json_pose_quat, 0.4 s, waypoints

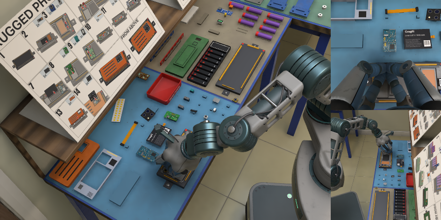R 558 20 53, 45 -21 -87, -86 -38 -35, 1, tips 0 -9 159, 10 0 159, 0 10 159, -11 0 159. Base. Camera 434 551 1061, 12 -58 -81, -99 -10 -8
{"arm": {"position": [0.558, 0.020, 0.053], "rotation": [0.044, -0.791, 0.555, -0.254], "gripper": 0.001, "thumb": [0.000, -0.009, 0.159], "index": [0.010, 0.000, 0.159], "middle": [0.000, 0.010, 0.159], "ring": [-0.011, 0.000, 0.159]}, "base": [0.000, 0.000, 0.000]}

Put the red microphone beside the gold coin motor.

{"arm": {"position": [0.558, 0.020, 0.049], "gripper": 0.000, "thumb": [0.000, 0.000, 0.153], "index": [-0.005, 0.000, 0.151], "middle": [0.000, -0.005, 0.151], "ring": [0.005, 0.000, 0.150]}}
